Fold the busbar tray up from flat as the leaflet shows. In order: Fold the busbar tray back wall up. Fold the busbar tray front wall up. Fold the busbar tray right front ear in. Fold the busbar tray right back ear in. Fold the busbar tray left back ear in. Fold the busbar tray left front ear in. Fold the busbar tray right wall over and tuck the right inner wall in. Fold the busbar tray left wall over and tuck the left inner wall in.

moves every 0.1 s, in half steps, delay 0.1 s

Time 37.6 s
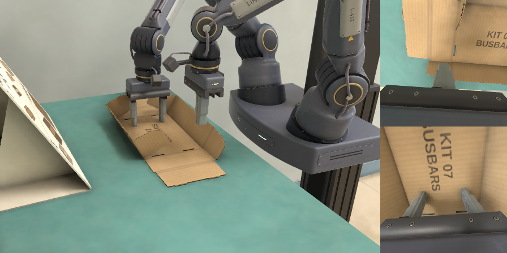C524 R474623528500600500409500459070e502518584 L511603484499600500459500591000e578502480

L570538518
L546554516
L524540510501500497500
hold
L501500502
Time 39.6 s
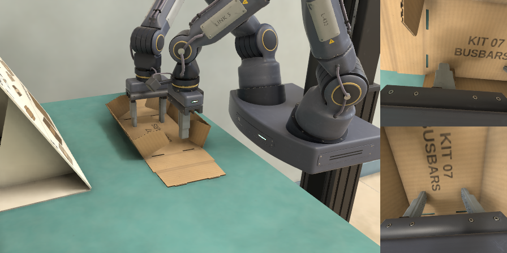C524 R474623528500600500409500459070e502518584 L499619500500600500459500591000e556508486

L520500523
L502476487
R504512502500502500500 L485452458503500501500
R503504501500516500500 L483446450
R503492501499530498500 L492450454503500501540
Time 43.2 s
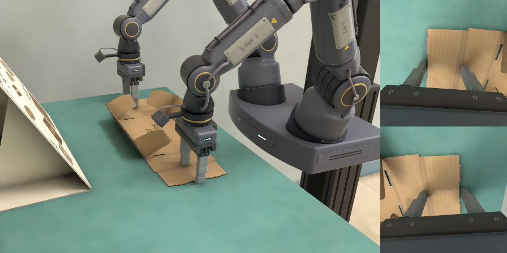C524 R458623563503600494459507591070e506512598 L504623462497600506458494591070e563511470

R512504480 L494504522
R508500486 L497500515
R509496488 L498494513
R507492489 L500490512
R502490499 L502490503
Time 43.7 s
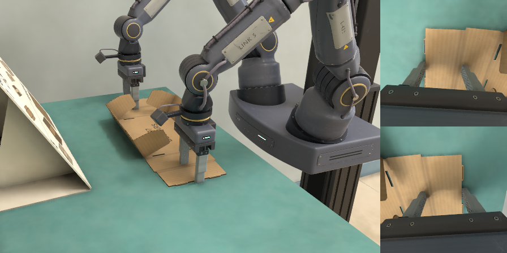C524 R458623562502600495459505591071e507512597 L504623463498600505458495591071e563511471

R498494508 L506496494
R499504510 L505504493
R502510503 L503510498
R506508494 L499510507
R507508489 L496508514
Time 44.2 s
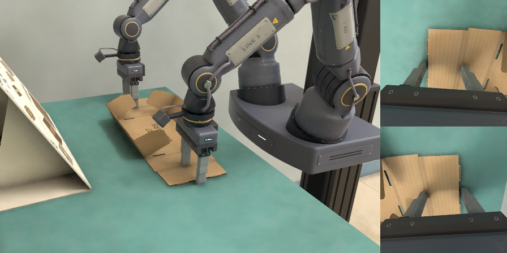C524 R458623563503600494459507591070e506512598 L504623462497600506458493591070e563511469

R509508483 L494508517
R511506482 L493506520
R510502485 L496502518
R507496489 L497496515
R508488486 L497488515
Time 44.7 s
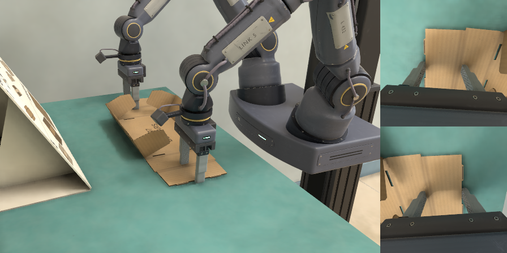C524 R458623562502600496459505591071e506512597 L504623463498600504458495591071e562511471

R510478485 L495478516
R512468480 L493468520
R511464475 L490464526
R516464468 L487464535
R516470468 L486468536
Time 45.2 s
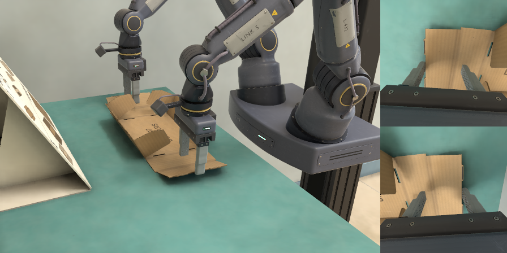C524 R459617561502600495459505591072e509510598 L503617464498600505458495591072e565509472

R508492486 L495492516
R497516511 L507516492
R492524523 L512524477
R490514524 L512510480503502501500
R490504524495500498500 L509476488501516502500
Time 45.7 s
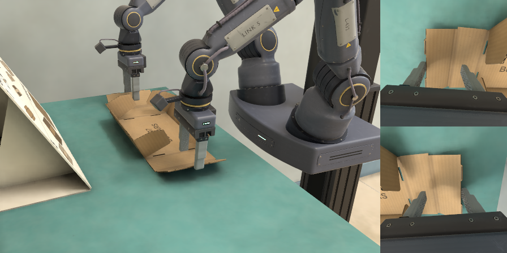C524 R459616561503600494459506591070e510510599 L503616464497600506458494591070e566509472

R492498523492500498500 L500444500498530501500
R494496522494500497500 L490434526498536501500
R492496523494500497500 L478442551498538501500
R491496521494500497500 L473456566497538499500
R491498521494500497460 L469470575497538499500
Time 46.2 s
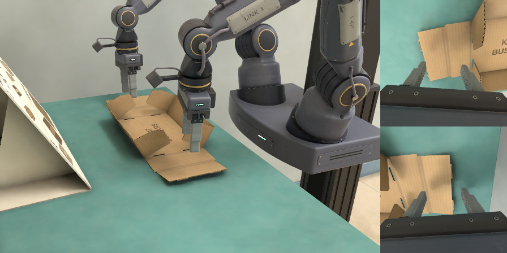C524 R456616568506599488459513590070e508511605 L501603470498600505487494599070e570506474

R491498521494500497460 L468482578497538499500
R491496521493500499460 L468490578498538501500
R491496521493500499500 L467498580498538501500
R493496520494500497460 L466508581498538501500e453516515
R498498513496500498460 L468528573498538501500
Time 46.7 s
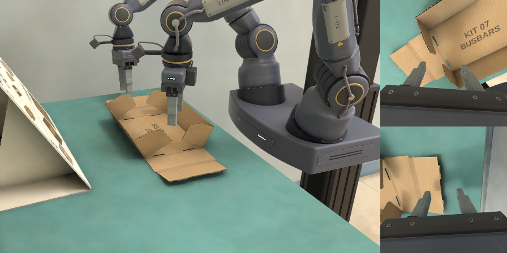C524 R453616573508598482459519589044e507512608 L493600488500600504519496598070e563507478

R502498503500500500470 L474550560498538501500
L485568538498538501500
R502498499500500500500 L493578520498538501500
L499570507498536501500
L502558503498536501500
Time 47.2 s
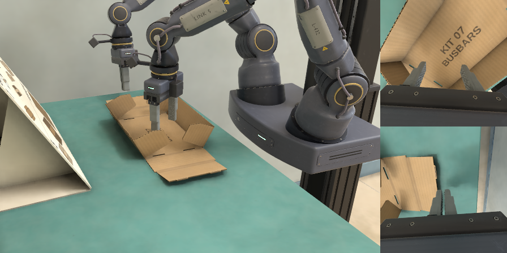C524 R453615574509598481459521589000e507512609 L486614502501600501552498585070e549514481

R503498501 L503540501498522501500
L502528499
L502514499
hold
hold
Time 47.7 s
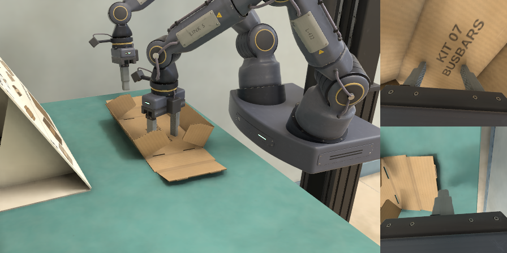C524 R453615575509598481459521589000e507512610 L486623503500600500566500575069e545518480

hold
R502528496497500499500
R502552492495500498500
R505538488484500493500
R509506483473500488500
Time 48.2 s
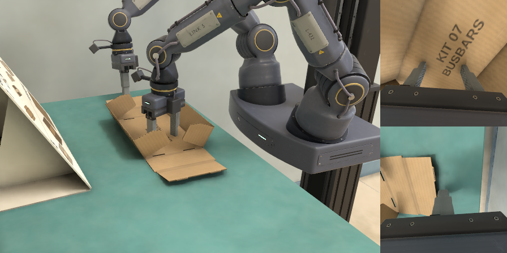C524 R453622574510597479460523588000e503515609 L486623503500600500566500575069e545518480

R512486480466500485500
R512474477469500485500
R516462468473500488500
R522454458479500491500
R526452449488500495500
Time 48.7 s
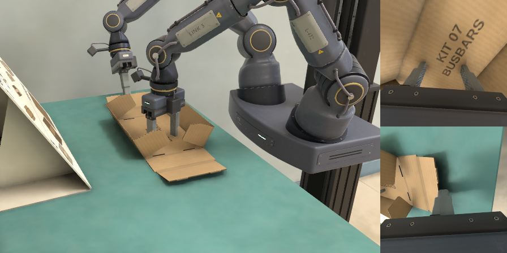C524 R455618570520587455464549579000e501519617 L486623503501600500566500575069e545518480

R526450449
R528446443
R533448436503498501500
R534456430505498502500
R534466430
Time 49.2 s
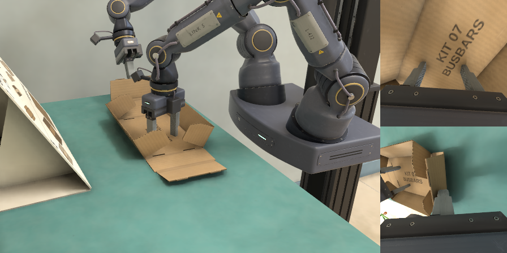C524 R461605556522585451465553577000e507513615 L486623503500600500566500575069e545518480

R533478436
R528486443
R520492459500500500500
hold
R490504526
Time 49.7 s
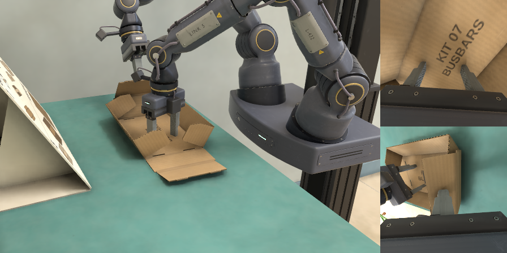C524 R469599540522586453464552578000e510510609 L486623503500600500566500575069e545518481

R472514564
R463528585
R461540586
R448544575493504504500
R437544563486510508500 L502508499500502500500
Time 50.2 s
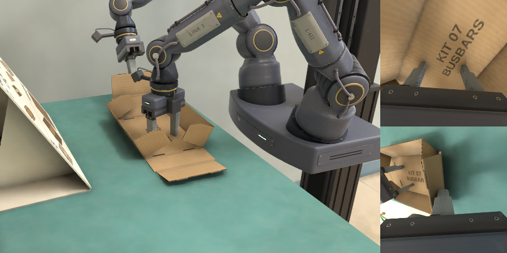C524 R460606557522585452464553577000e506515616 L486623503500600500566500575069e545518481

R442538540483512510500 L502480499500512500500
R456526516483510510500 L503444498500522500500
R478512506490506506500 L507410492501526502500
R497502502497502502540 L514404480501528502540
R502498499500500500540 L525430451500526500500
